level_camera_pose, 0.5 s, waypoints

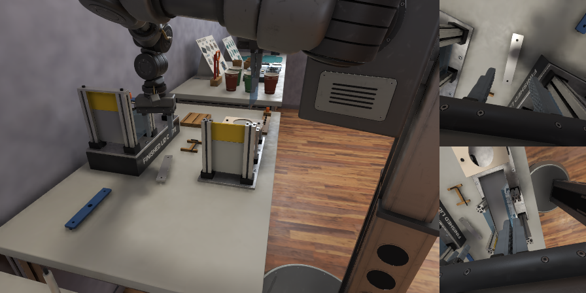R 112 176 810, 0 100 1, 95 0 -32, 3. L -188 346 738, 1 100 -1, -100 1 0, 58. Base. Camera 1301, 0 47 88, 100 -1 0
R528544452500600501595500468003 L453586434501600499400501500058 B500500500

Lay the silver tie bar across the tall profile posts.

R528559441500600500597500476000 L453607434500600500400500500058
